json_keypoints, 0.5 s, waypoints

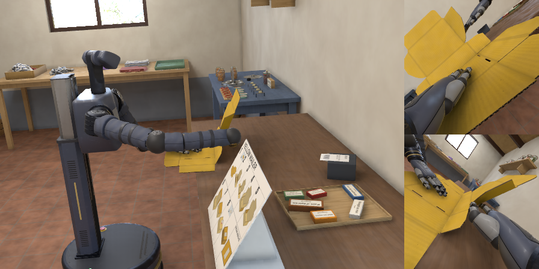R 648 -211 830, 3 37 -93, 9 92 37, 39, tips 59 94 70, 27 144 97, 4 154 102, -17 146 96, -40 123 85. L 431 -7 734, 36 -6 -93, -92 16 -36, 30, tips 55 -104 74, 27 -143 97, 4 -153 102, -18 -145 97, -40 -123 85. Base. Camera 457 -2010 1517, 4 95 -31, 100 -6 -6
{"right": {"points": [644.4, -256.0, 941.7, 645.8, -238.8, 819.3, 651.1, -184.0, 841.5], "thumb": [59.0, 94.2, 69.9], "index": [26.9, 143.6, 96.7], "middle": [4.4, 153.6, 101.7], "ring": [-17.4, 146.4, 96.1], "little": [-39.8, 123.1, 84.9]}, "left": {"points": [387.5, 0.3, 845.4, 407.8, -2.7, 724.6, 453.2, -10.6, 742.6], "thumb": [55.5, -103.8, 74.2], "index": [26.6, -143.3, 96.7], "middle": [4.3, -153.2, 101.9], "ring": [-17.7, -144.9, 97.3], "little": [-39.6, -123.4, 85.0]}, "base": [0.0, 0.0, 0.000]}

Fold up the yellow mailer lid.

{"right": {"points": [637.9, -273.1, 940.6, 639.8, -255.4, 818.3, 646.3, -200.4, 840.9], "thumb": [59.2, 94.1, 70.0], "index": [26.9, 143.5, 96.8], "middle": [4.4, 153.5, 101.8], "ring": [-17.5, 147.0, 94.8], "little": [-40.2, 123.0, 84.6]}, "left": {"points": [390.5, 0.2, 842.3, 414.3, -3.4, 723.4, 446.5, -8.9, 735.1], "thumb": [55.8, -103.8, 74.3], "index": [26.6, -142.6, 97.9], "middle": [4.5, -146.3, 109.6], "ring": [-17.6, -145.0, 97.4], "little": [-39.7, -123.5, 84.6]}, "base": [-0.2, 0.0, 0.000]}
